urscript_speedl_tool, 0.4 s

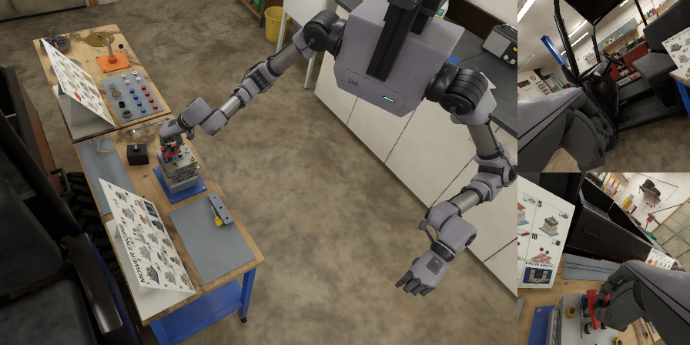R -238 1036 910, 0 100 0, -100 0 10, 1, tips 14 35 123, 21 59 125, 5 45 63, -12 43 56, -28 40 51. L 502 977 381, -30 94 -18, 62 34 71, 0, tips 21 -44 80, 20 -47 125, 5 -44 74, -11 -40 66, -27 -37 60. Base. Camera 1256, 7 78 62, 100 -9 0

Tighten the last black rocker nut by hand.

speedl(in_tool([0.000, -0.003, 0.000, -0.01, 0.01, 0.70]), a=5) # right
rq_move(254) # right
set_thumb([0.000, 0.000, 0.000]) # right
set_index([0.000, 0.000, 0.000]) # right
set_middle([0.000, 0.000, 0.000]) # right
set_ring([0.000, 0.000, 0.000]) # right
set_little([0.000, 0.000, 0.000]) # right
speedl(in_tool([0.000, 0.000, 0.000, 0.00, 0.00, 0.00]), a=5) # left
rq_move(255) # left
set_thumb([0.000, 0.000, 0.000]) # left
set_index([0.000, 0.000, 0.000]) # left
set_middle([0.000, 0.000, 0.000]) # left
set_ring([0.000, 0.000, 0.000]) # left
set_little([0.000, 0.000, 0.000]) # left
set_base([0.000, 0.000, 0.000])
